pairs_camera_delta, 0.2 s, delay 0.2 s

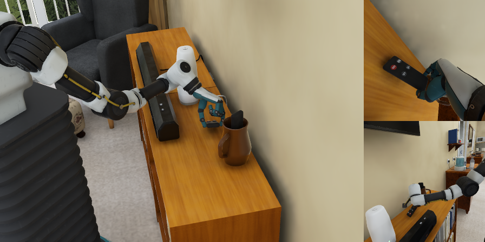R 114 8 1656, 8 99 7, 100 -8 1, 28, tips 15 16 124, 15 75 125, 7 44 68, -10 40 60, -21 39 55. Camera 983, -7 -84 -54

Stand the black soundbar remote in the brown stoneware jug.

position x=-4 y=-68 z=-44 rotation rx=-12.7 ry=+0.7 rz=-0.4 grip=-15 thumb thumb_x=+0 thumb_y=+5 thumb_z=-1 index index_x=+1 index_y=-5 index_z=-1 middle middle_x=+0 middle_y=+0 middle_z=-1 ring ring_x=+0 ring_y=+1 ring_z=-1 little little_x=+0 little_y=+1 little_z=-1
